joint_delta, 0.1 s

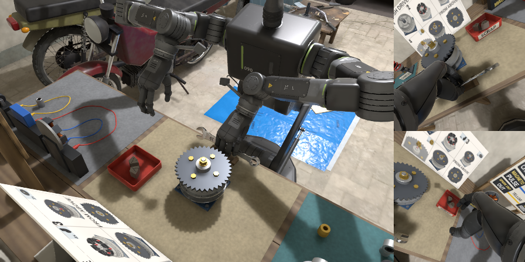R joints 125 40 -86 111 77 -89 72, 521 -124 182, 0 0 -100, 100 -1 0, 59, tips 15 10 124, 24 83 125, 6 84 125, -10 40 66, -21 39 59. L joints 127 32 -112 133 59 -72 111, 436 57 36, 2 -10 -99, -100 2 -2, 0, tips 15 -39 123, 21 -53 124, 4 -53 124, -12 -53 121, -28 -54 110. Torso joints 151. Base. Camera 976 347 713, -57 -42 -70, -59 81 0

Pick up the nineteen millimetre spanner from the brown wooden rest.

Rt500499500i500500500r500500500l500500500 L502501502500504499498501t500495499i500504499m500502500r500501500l500502500 B500500500
